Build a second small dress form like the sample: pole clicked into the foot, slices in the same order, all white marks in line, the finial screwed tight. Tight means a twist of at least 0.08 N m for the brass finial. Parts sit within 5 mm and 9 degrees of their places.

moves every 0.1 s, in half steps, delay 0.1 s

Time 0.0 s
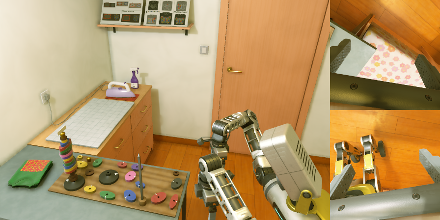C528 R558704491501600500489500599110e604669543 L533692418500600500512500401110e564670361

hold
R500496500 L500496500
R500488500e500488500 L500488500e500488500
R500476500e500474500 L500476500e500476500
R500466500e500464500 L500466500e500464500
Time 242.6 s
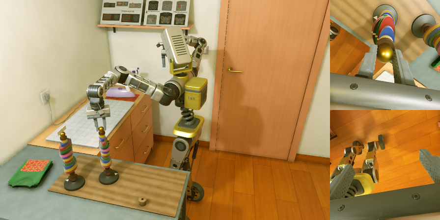C528 R504660746500600499543500590110e570625765 L414677537500600500400500492027e434627606

L500502500500614500500
L500502500500616500500
L500502500500616500500
L500502500500614500500
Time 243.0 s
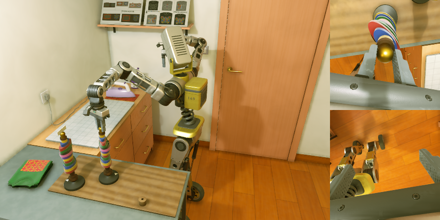C528 R504660746500600499543500590110e570625765 L414677537500600500430500571027e438620605

L500502500502614501500
L500502500502616501500
L500502500500616500500
L500502500500616500500e534466477
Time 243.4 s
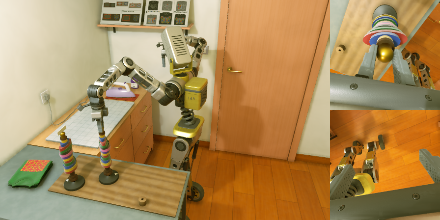C528 R504660746500600499543500590110e570625765 L414677537500600500509500600027e443614602

L500502500500616500500
L500502500500616500500
L500502500500616500500
L500502500500616500500
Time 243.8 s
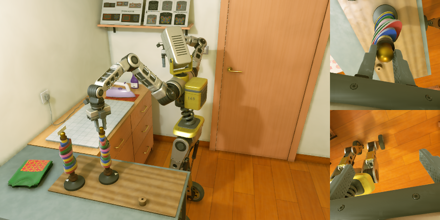C528 R504660746500600499543500590110e570625765 L414678537500600500582500558027e451607597

L500502500500616500500
L500500500500616500500
L500500500500586500500
L498500499500538500500
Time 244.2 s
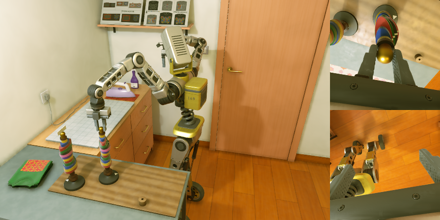C528 R504660746500600499543500590110e570625765 L414678537499600500597501478028e458602590

L500500500
L500500500500502500500
hold
hold
L500500500500500500515
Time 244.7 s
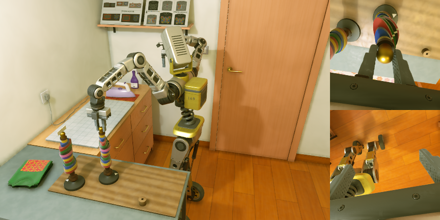C528 R504660746500600499543500590110e570625765 L414678537499600500595501469027e460602589

L500500500500500500506
L500500500500500500496
hold
L500500500500490500500
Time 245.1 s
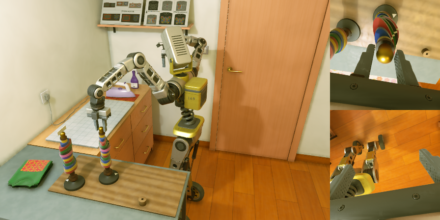C528 R504660746500600499543500590110e570625765 L414678537499600500595501469037e460602589

L500500500500454500496
L500500500500418500500
L500500500500404500500
L500498500501400498500
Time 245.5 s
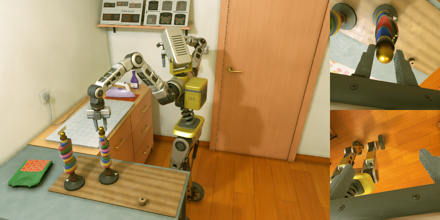C528 R504660746500600499543500590110e570625765 L414678537499600500599501511033e457603592

L500498500500400500500
L499500502500400500500
L499500502500400500500
L500500500500400500500
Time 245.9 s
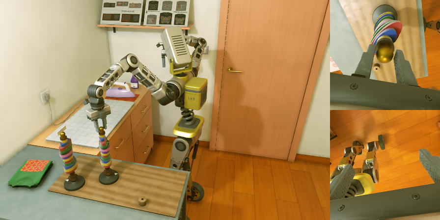C528 R504660746500600499543500590110e570625765 L414678537500600500565500576033e450608598

L500500500500402500500
L500500500500402500500e478522512
L500500500500400500500
L500498500500410500496
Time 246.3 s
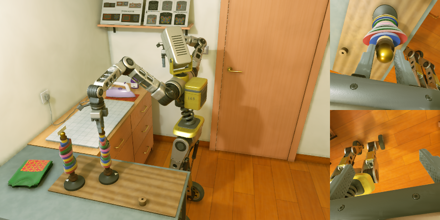C528 R504660746500600499543500590110e570625765 L414677537500600500495500600033e444613602

L500500500500446500500
L500500500500482500496
hold
L500500500500510500500
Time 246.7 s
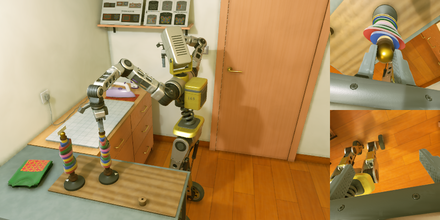C528 R504660746500600499543500590110e570625765 L414677537500600500462500593027e441616604

L500500500500546500500
L500500500500584500496
L500500500500598500500
L500502500500600500500
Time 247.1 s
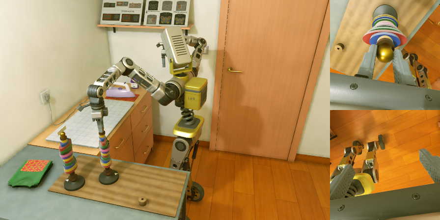C528 R504660746500600499543500590110e570625765 L414677537500600500504500600027e443614602

L500502500500602500500
L500502500500602500500
L500502500500600500500
L500502500500600500500e536474471
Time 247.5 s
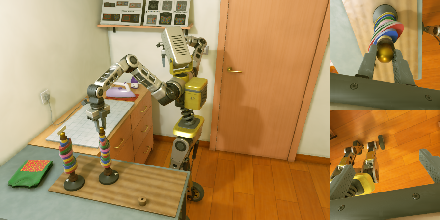C528 R504660746500600499543500590110e570625765 L414678537500600500571500570027e449608599

L500500500500602500500
L500500500500602500500
L500500500500602500500
L500500500500592500500
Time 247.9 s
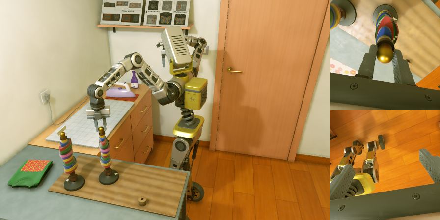C528 R504660746500600499543500590110e570625765 L414678537500600500600500502027e456603593

L500500500500554500500
L500500500500518500500
hold
hold
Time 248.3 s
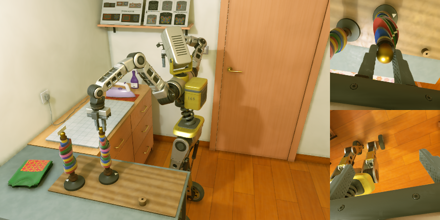C528 R504660746500600499543500590110e570625765 L414678537500600500595500469027e460602589

L500500500500500500519
hold
hold
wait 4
L500504500
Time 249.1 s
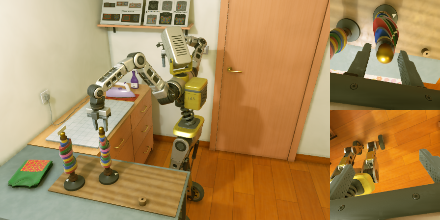C528 R504660746500600499543500590110e570625765 L414678537500600500595500469046e460602589

L500520500
L500532500
L500524500
hold
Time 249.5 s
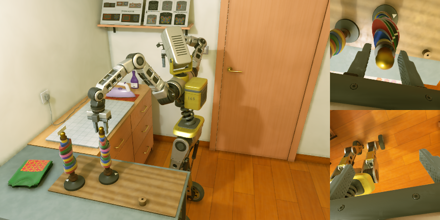C528 R504660746500600499543500590110e570625765 L414682537500600500595500469046e459602588

hold
hold
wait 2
L500500500500500500460
L500500500500500500460
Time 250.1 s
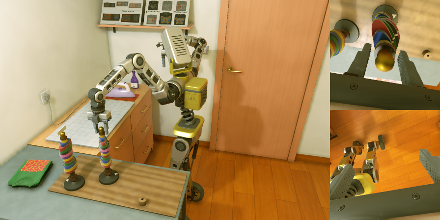C528 R504660746500600499543500590110e570625765 L414683537500600500595500469043e459603588

L500500500500500500467
hold
L500500500500494500500
L500500500500458500500
L500500500500426500500
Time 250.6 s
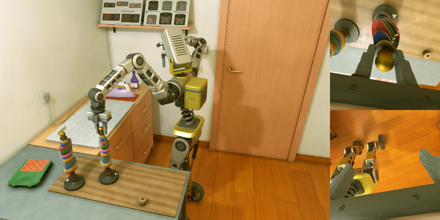C528 R504660746500600499543500590110e570625765 L414683537500600500596500471032e459603588

L500500500500444500500
L500502500500478500500
L500508500500488500500
L500514500500486500500
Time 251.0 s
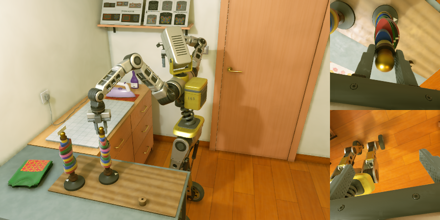C528 R504660746500600499543500590110e570625765 L414683537500600500600500506032e455604592

L500516500501488498500
hold
hold
L500508500501520498500
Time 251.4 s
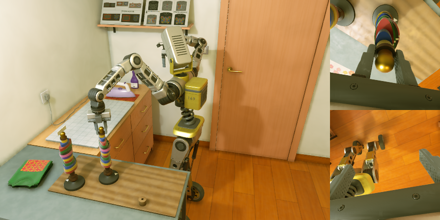C528 R504660746500600499543500590110e570625765 L414683537500600499599500513032e454605592

L500504500501538498500
L500502500502530501500
L502502501502512501515
L500502500500502500514
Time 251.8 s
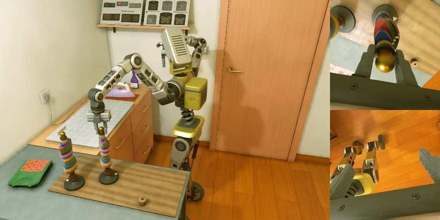C528 R504660746500600499543500590110e570625765 L414683537500600500600500496032e456604591

hold
L500500500
hold
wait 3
L500478500500500500514
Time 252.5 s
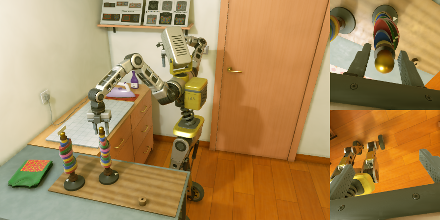C528 R504660746500600499543500590110e570625765 L414683537500600500600500495046e456604591

L500456500
L500444500
L500440500
L503436502
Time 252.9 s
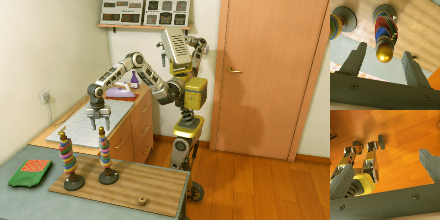C528 R504660746500600499543500590110e570625765 L414675537500600500600500495060e458602592

L509436508
L527438525
L545444544
L557448555
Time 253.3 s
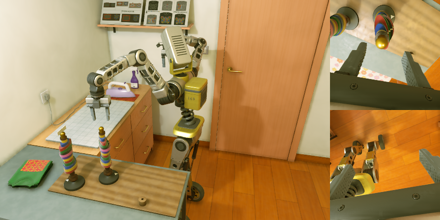C528 R504660746500600499543500590110e570625765 L417661539500600500600500495060e463599595

L562452558e540478574
L561454560e536486576
L556458556e541488565
L547466545e531496554
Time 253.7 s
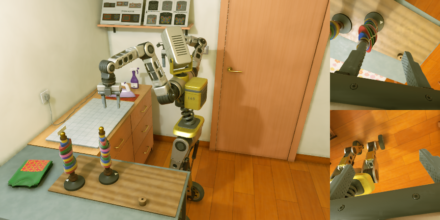C528 R504660746500600499543500590110e570625765 L430650552499600500600501495060e473593610

L536474533e512504544
L517488518e501504524
L504496505
hold
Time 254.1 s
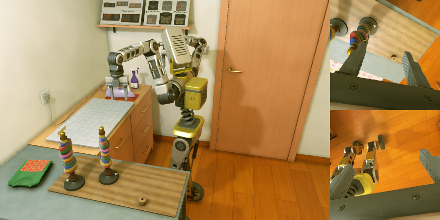C528 R504660746500600499543500590110e570625765 L438645559499600500600501495060e477593620

hold
hold
hold
L500502500
hold
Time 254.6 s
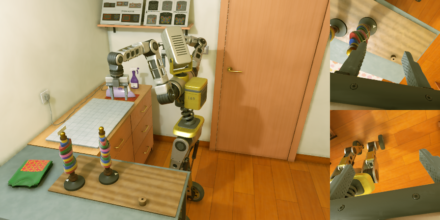C528 R504660746500600499543500590110e570625765 L438645559500600500600500495060e477593620

hold
hold
hold
hold
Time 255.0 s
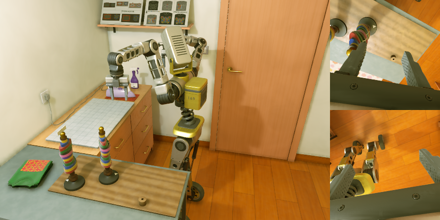C528 R504660746500600499543500590110e570625765 L438645559500600500600500495060e477593620

hold
hold
hold
hold
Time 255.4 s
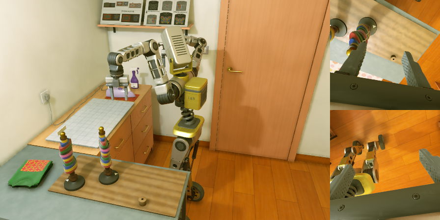C528 R504660746500600499543500590110e570625765 L438645559500600500600500495060e477593620

done
